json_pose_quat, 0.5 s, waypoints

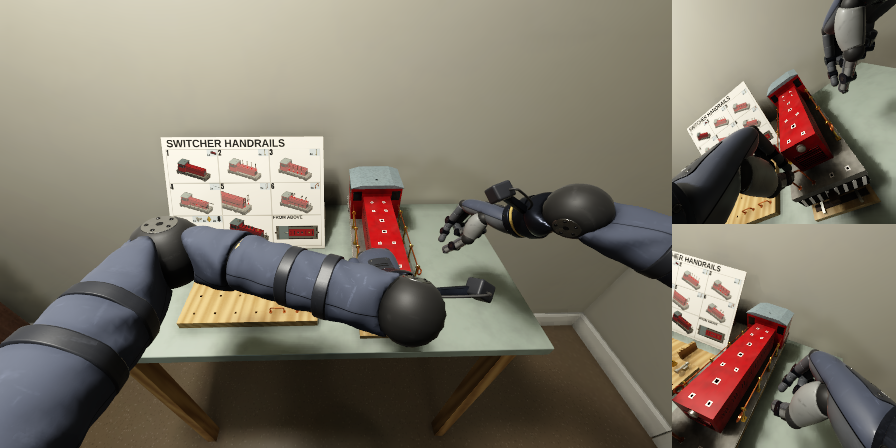R 535 -231 977, 4 42 -90, 100 0 5, 4, tips 15 32 125, 16 60 125, 6 43 74, -10 40 66, -21 39 59. L 452 -86 942, 24 0 -97, -96 -12 -24, 0, tips 15 -40 124, 16 -53 126, 7 -43 74, -10 -40 66, -21 -39 60. Base. Camera 135 -2 1374, 76 -2 -65, -2 -100 0
{"right": {"position": [0.535, -0.231, 0.977], "rotation": [0.136, -0.686, -0.694, -0.170], "gripper": 0.004, "thumb": [0.015, 0.032, 0.125], "index": [0.016, 0.060, 0.125], "middle": [0.006, 0.043, 0.074], "ring": [-0.010, 0.040, 0.066], "little": [-0.021, 0.039, 0.059]}, "left": {"position": [0.452, -0.086, 0.942], "rotation": [0.081, -0.744, 0.657, -0.091], "gripper": 0.000, "thumb": [0.015, -0.040, 0.124], "index": [0.016, -0.053, 0.126], "middle": [0.007, -0.043, 0.074], "ring": [-0.010, -0.040, 0.066], "little": [-0.021, -0.039, 0.060]}, "base": [0.000, 0.000, 0.000]}

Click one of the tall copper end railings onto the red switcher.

{"right": {"thumb": [0.015, 0.032, 0.124], "index": [0.015, 0.060, 0.125], "middle": [0.006, 0.044, 0.074], "ring": [-0.010, 0.040, 0.067]}, "left": {"position": [0.452, -0.087, 0.938], "thumb": [0.015, -0.048, 0.122], "index": [0.018, -0.044, 0.123], "middle": [0.007, -0.043, 0.069], "ring": [-0.010, -0.040, 0.061], "little": [-0.020, -0.040, 0.055]}}
